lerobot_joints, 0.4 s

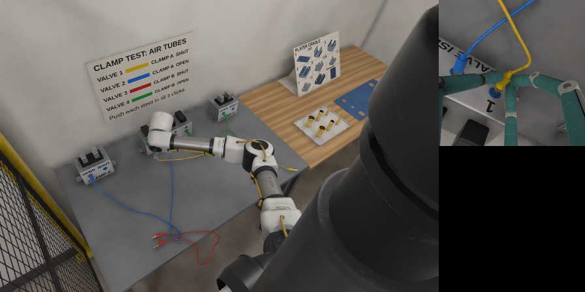R joints 69 37 -79 84 58 -72 -43, 747 -216 914, 35 1 -94, -4 100 -1, 5, tips 0 -20 198, 4 1 199, -4 1 199. Torso joints 430. Base. Camera -12 76 1955, 47 -42 -78, -59 -81 8
{"j1.pos": 69.4, "j2.pos": 36.6, "j3.pos": -79.4, "j4.pos": 84.1, "j5.pos": 58.3, "j6.pos": -71.9, "j7.pos": -43.3, "grip.pos": 3, "thumb_x.pos": 0.0, "thumb_y.pos": -19.5, "thumb_z.pos": 198.1, "index_x.pos": 3.6, "index_y.pos": 1.3, "index_z.pos": 199.0, "middle_x.pos": -4.0, "middle_y.pos": 0.7, "middle_z.pos": 199.1, "t1.pos": 429.8, "forward.pos": 0.0, "left.pos": 0.0, "turn_left.pos": 0.0}

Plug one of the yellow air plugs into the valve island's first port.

{"j1.pos": 69.7, "j2.pos": 35.8, "j3.pos": -79.3, "j4.pos": 82.2, "j5.pos": 58.7, "j6.pos": -71.6, "j7.pos": -44.4, "grip.pos": 9, "thumb_x.pos": 0.0, "thumb_y.pos": -4.9, "thumb_z.pos": 194.2, "index_x.pos": -16.4, "index_y.pos": -9.6, "index_z.pos": 189.0, "middle_x.pos": 16.7, "middle_y.pos": -10.0, "middle_z.pos": 188.4, "t1.pos": 429.8, "forward.pos": 0.3, "left.pos": 0.1, "turn_left.pos": 0.0}
